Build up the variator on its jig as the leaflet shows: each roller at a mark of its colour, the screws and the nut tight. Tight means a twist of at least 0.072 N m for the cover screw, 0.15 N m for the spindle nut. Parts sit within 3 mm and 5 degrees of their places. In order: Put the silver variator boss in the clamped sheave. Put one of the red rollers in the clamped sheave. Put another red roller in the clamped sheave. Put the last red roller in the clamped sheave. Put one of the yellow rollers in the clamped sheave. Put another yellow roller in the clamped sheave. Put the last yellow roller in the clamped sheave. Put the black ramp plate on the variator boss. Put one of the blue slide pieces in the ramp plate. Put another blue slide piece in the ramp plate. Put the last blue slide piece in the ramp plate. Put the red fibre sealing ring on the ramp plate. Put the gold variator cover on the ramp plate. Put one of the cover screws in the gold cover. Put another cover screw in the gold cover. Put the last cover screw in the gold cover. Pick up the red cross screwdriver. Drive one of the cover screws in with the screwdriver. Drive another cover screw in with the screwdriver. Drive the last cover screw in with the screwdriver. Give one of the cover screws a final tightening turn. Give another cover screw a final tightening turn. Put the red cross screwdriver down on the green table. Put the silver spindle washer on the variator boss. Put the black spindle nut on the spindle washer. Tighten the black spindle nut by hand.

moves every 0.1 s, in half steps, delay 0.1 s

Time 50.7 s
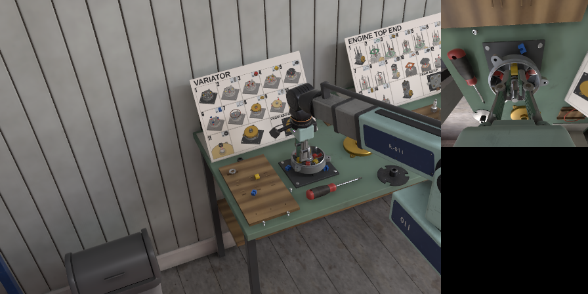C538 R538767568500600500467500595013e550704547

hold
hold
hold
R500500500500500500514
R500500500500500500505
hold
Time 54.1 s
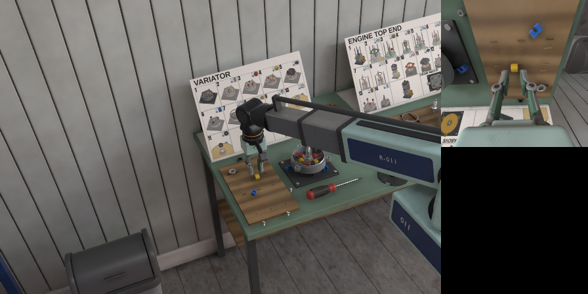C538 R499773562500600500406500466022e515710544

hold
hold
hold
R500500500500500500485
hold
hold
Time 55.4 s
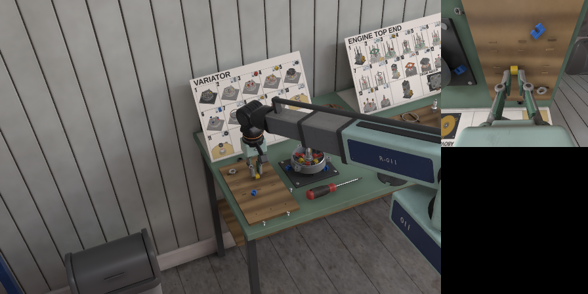C538 R499773562500600500406500466013e515710544

R566456535500412500500
R573458540499392498500
R573464540499380498500
R570470539500374500500
R568474536500372500500
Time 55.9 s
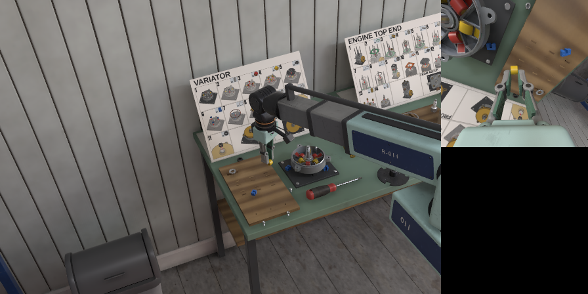C538 R511765569500600500442500419013e526703549

R566476535500372500500
R568478534502372499500
R568480534502372499500
R572484529500372500500
R575488526500372500500
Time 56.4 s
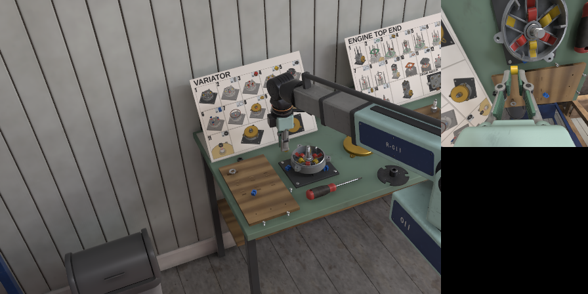C538 R527759577500600500539500408013e541697556

R584498517500372500500
R585510505500378500500
R570522488502398499500
R546530475502426499500
R522524476502458499500
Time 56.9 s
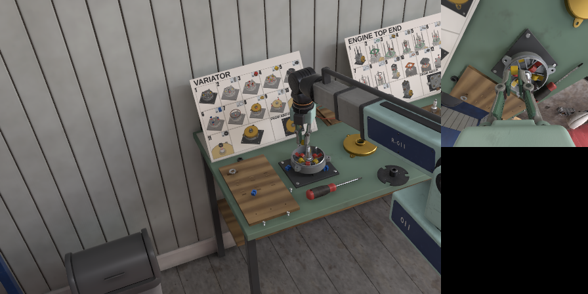C538 R542760579500600499593500463013e552698557

R508514485500480500500
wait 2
R500500500
hold
R500506500
R500516500
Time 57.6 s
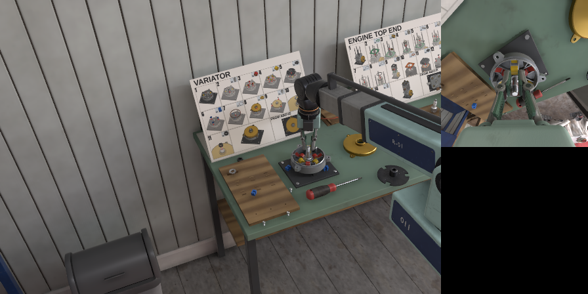C538 R545763576500600500598500482013e555701554

R500522500
R500524500
R500518500
hold
hold
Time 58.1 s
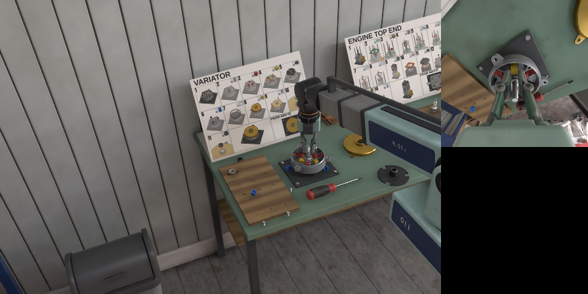C538 R545766576500600500598500482013e555704554

hold
R500500500500500500514
R500500500500500500505
hold
hold
hold
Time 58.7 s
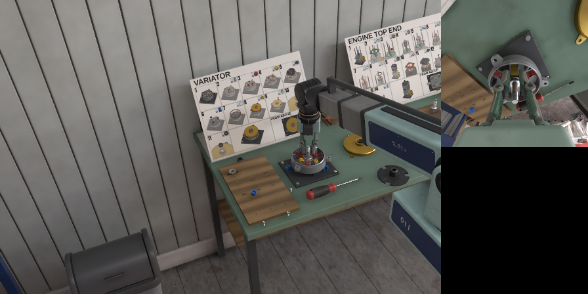C538 R545767576500600500598500482018e555704554

hold
hold
R500486500
R505474502
R531468509500504500500
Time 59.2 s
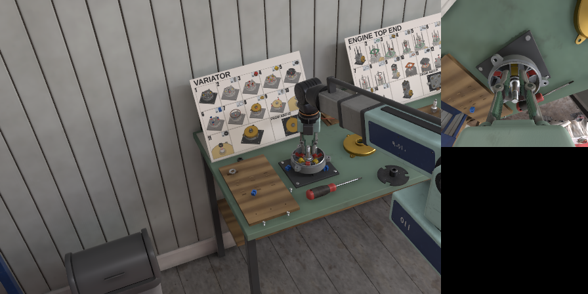C538 R545765576500600500598500482018e555703554

R563472516500508500500
R600482509500514500500
R623492492500520500500
R632502469499524498500
R633508453499528498500
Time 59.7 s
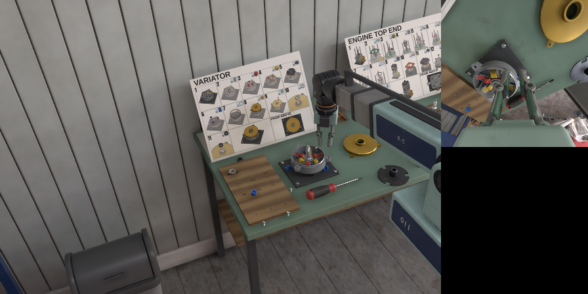C538 R561762577499600500596501473018e567700555

R630514443499528498500
R628516438502530499500
R626520434502528499500
R623522433501528497500
R617526434499524498500
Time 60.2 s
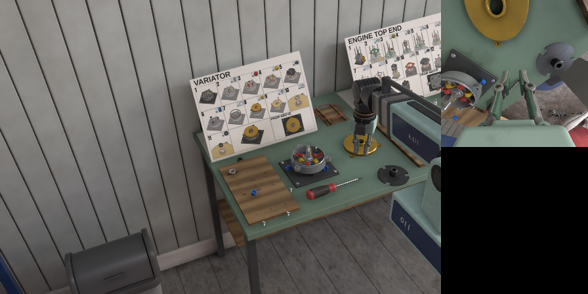C538 R591765564499600500588501452018e595702540

R610528438499522498500
R592526451500516500500
R573522462499510498500
R543514479
R520508490499502498500
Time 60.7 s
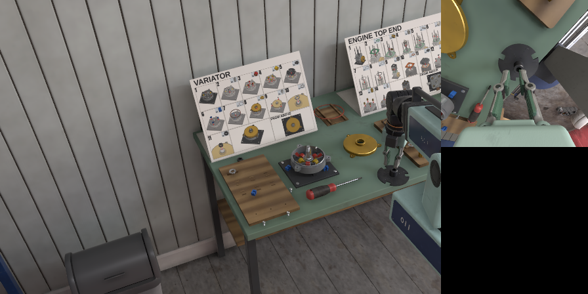C538 R609770554500600500582500443018e609705531

R505502497
hold
hold
R500500500500500500517
hold
hold
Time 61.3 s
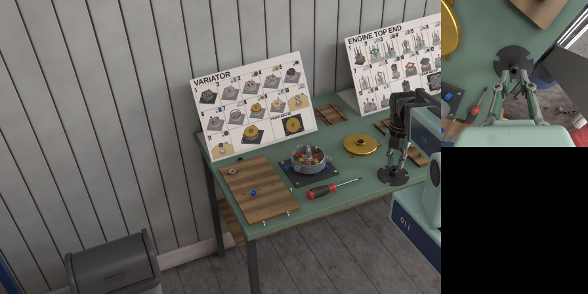C538 R611770554500600500582500442028e611706530

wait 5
R498506501
R496516502
R496526502
R498532501
R500530500
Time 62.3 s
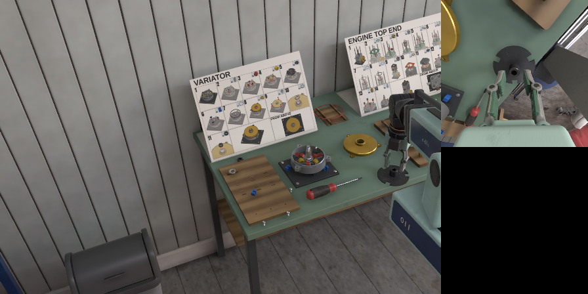C538 R610773554500600500582500442035e610707530

R500524500
R500516500
hold
hold
hold
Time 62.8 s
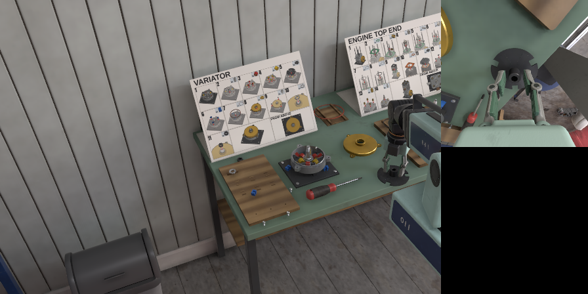C538 R610777554500600500582500442035e610711531

R500500500500500500479
hold
hold
hold
hold
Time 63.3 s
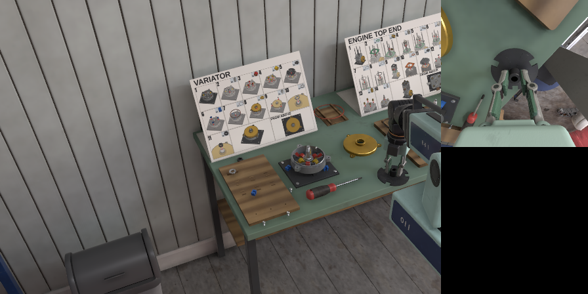C538 R610777554500600500582500442023e610711531

hold
R500490500
R496478500500502500500
R472464507500510500500
R443452515500520500500
R409442524500536500500
R388434530500550500500
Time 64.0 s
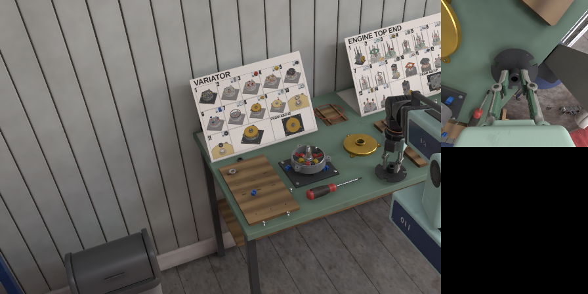C538 R607773555500600500579500438023e607707531

R375432532500564500500
R369434533500572500500
R367436533501576502500
R367440533501578502500
R365444534501576502500
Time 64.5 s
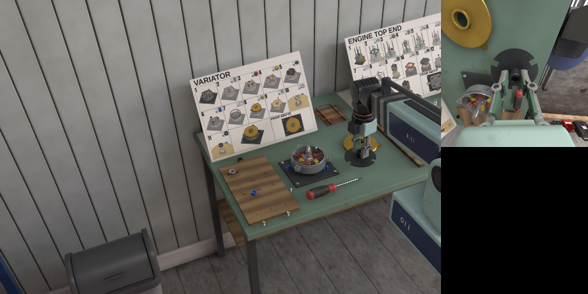C538 R581759561501600500545500411023e586697537

R364448535500574500500
R365458534500568500500
R374472533501558502500
R399494525501544502500
R429514519501528502500
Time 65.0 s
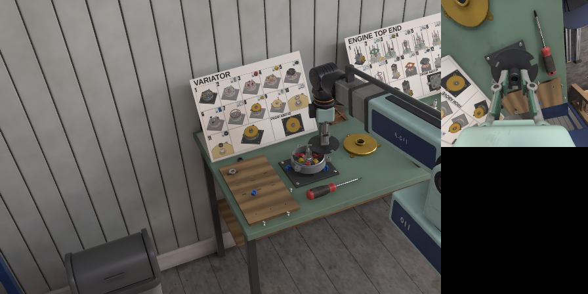C538 R553749568501600500494500400023e562689545

R462518509498516501500
R485512505
hold
hold
hold
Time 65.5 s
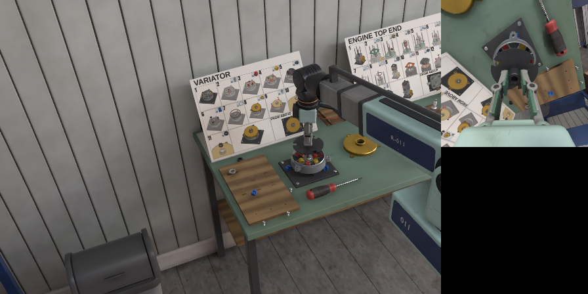C538 R543751570500600499481499402023e554691548

R500502500
R500506500
R500510500
R500512500
R500514500
R502514499
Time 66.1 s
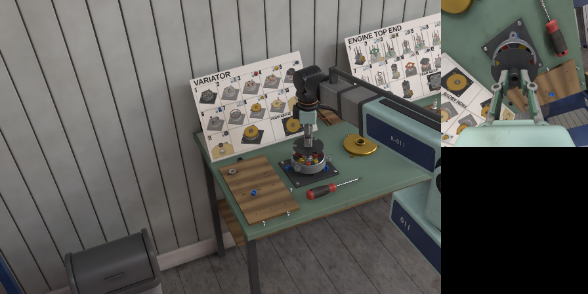C538 R543753570500600499481499402023e554692548

R502514499
R502512499
R500512500
R500514500
R500514500
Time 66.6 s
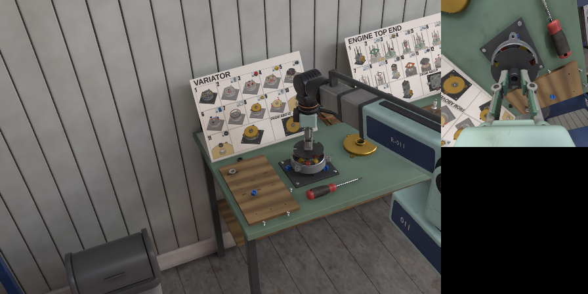C538 R544756570500600499481499402023e554695548

R500514500
R500512500
R500512500
R500512500
R500514500
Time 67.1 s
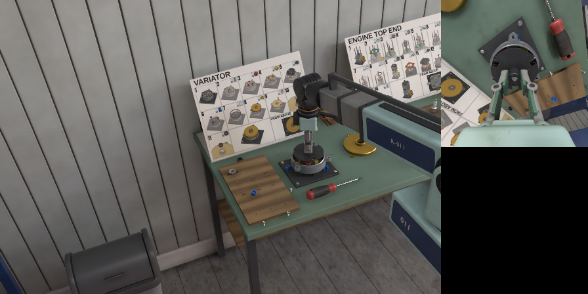C538 R544759570500600499481499402023e554698549

R500514500
R500514500
R500512500
R500512500
R500512500
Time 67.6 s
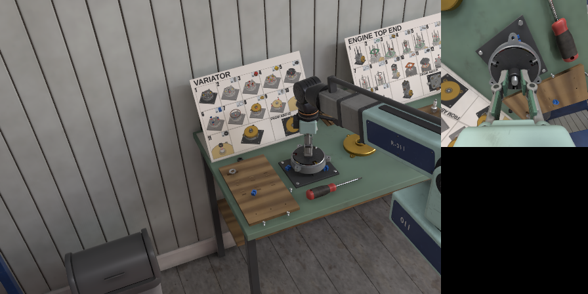C538 R544763570500600499481499402023e554701549

hold
hold
hold
R500502500500500500515
R500502500500500500509
hold
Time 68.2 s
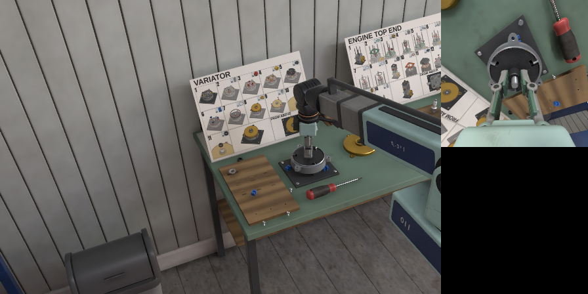C538 R544764570500600500481500402023e554701549

hold
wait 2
R500490500500500500514
R500478500499502503500
R504454500494514516500
R512436501486528531500
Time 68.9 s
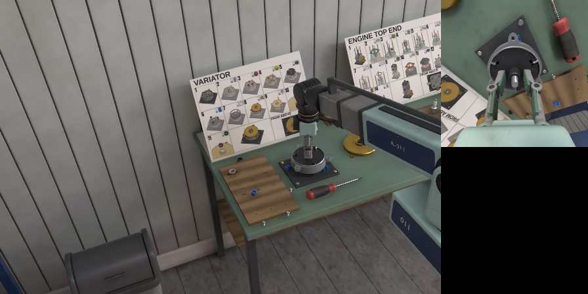C538 R544763570500600499481499402044e554701549

R527436505476542547500
R542452509469548555500
R553480512462552559500
R555504513457552559500
R553522512452550557500
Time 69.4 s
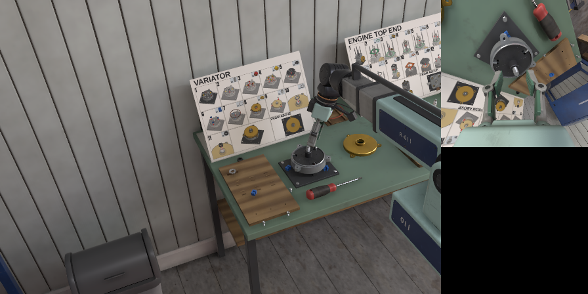C538 R549752571468594487459474413046e575695555

R549530509447546555500
R546536509442542555500
R544542508439538552500
R541550507436534551500
R538556504434528548500
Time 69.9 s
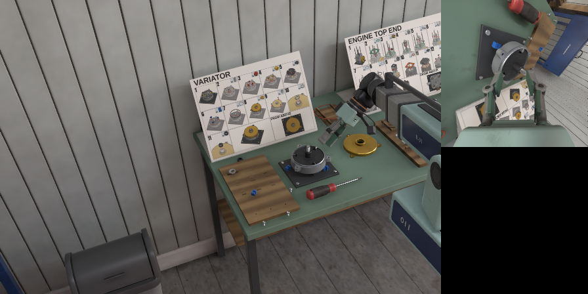C538 R560758574428564473454428448046e602714565

R520558499440520542500
R503554496451514533500
R493538495469508519500
hold
hold
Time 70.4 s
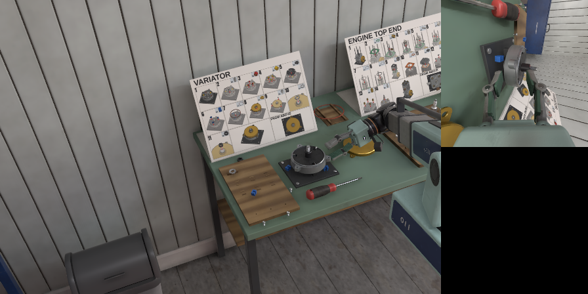C538 R563770574410529467473404489046e614742570

hold
hold
R495502498
R491504495
R487504495
R487504495
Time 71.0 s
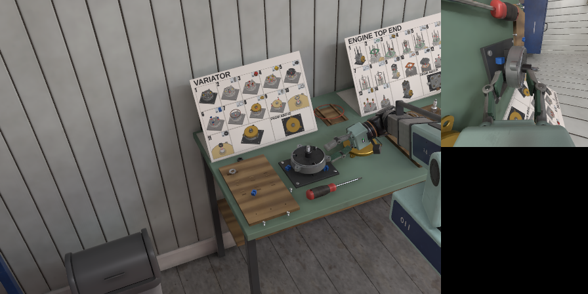C538 R562771573410528467474404491046e614743570

R487504495
R487504495
R487504495
R487504495
R487504495
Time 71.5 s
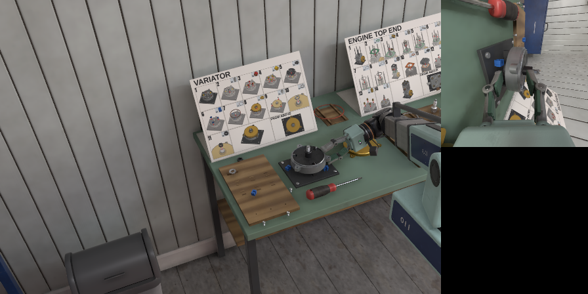C538 R560771572410528467474404490046e611744569

R487504495
R487504495
R487504495
R488504495
R496502491
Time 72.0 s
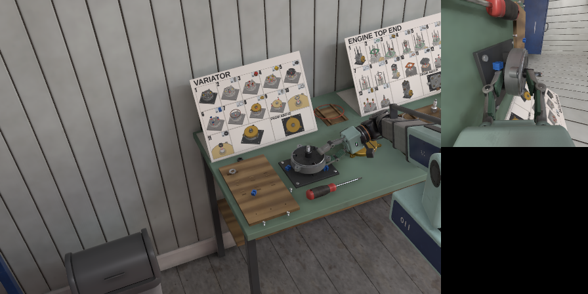C538 R557772571410528467474404490046e609745568

R501502488
R505500487
R506500486
R507500488
R507500488
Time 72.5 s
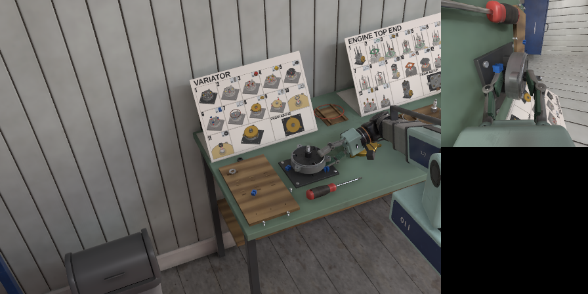C538 R557773568410528467474404490046e608745566

R507500488
R506500486
R506500486
R506500486
R505500488
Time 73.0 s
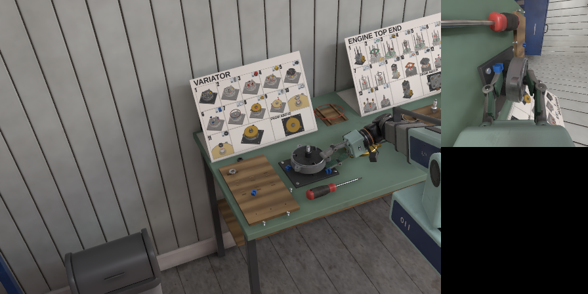C538 R558772566410528467474404491046e610744563

R504500494
R503500501
hold
R502500504
hold
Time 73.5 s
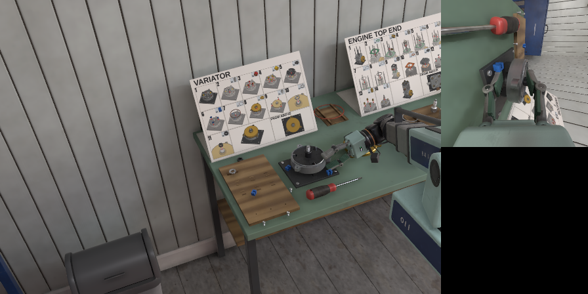C538 R559772565410528467474404490046e611744562

hold
R524492508
R543484515503500496500
R546474507513502476500
R529468490526504452500
R507470472537506429500
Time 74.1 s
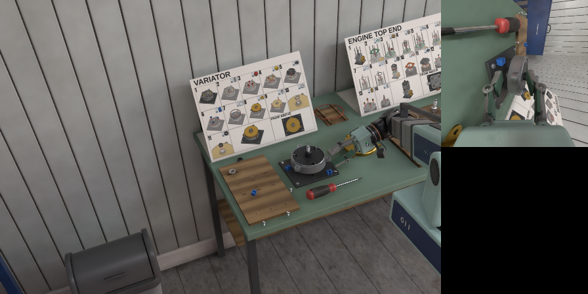C538 R565770567412535468468406487046e615741563

R494478465543508419500
R489488468546508416500
R487494469546508416500
R485502469546508416500
R483510470546508416500
